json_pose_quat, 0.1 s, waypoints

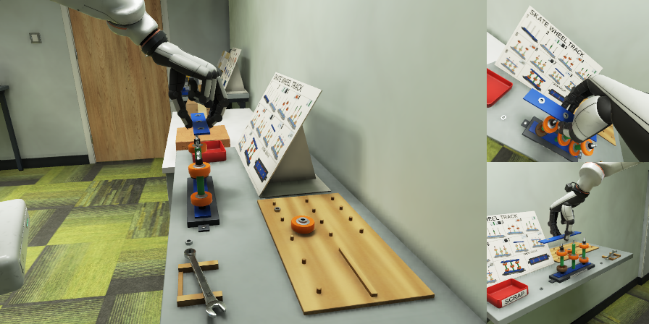R 609 16 992, 3 -3 -100, 94 -33 4, 31, tips 21 39 176, 34 91 178, 9 92 178, -15 61 80, -31 60 72. Base. Camera 313 -785 1192, 43 83 -35, 88 -47 -2
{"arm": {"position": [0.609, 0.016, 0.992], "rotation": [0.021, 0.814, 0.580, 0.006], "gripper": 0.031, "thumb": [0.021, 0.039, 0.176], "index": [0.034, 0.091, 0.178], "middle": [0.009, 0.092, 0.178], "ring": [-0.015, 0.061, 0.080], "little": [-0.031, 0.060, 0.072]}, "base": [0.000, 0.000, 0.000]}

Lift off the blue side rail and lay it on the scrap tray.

{"arm": {"position": [0.637, 0.074, 0.991], "rotation": [0.019, 0.817, 0.576, 0.008], "gripper": 0.016, "thumb": [0.023, 0.060, 0.171], "index": [0.032, 0.080, 0.175], "middle": [0.008, 0.082, 0.175], "ring": [-0.015, 0.062, 0.079], "little": [-0.030, 0.059, 0.073]}, "base": [0.001, 0.000, 0.000]}
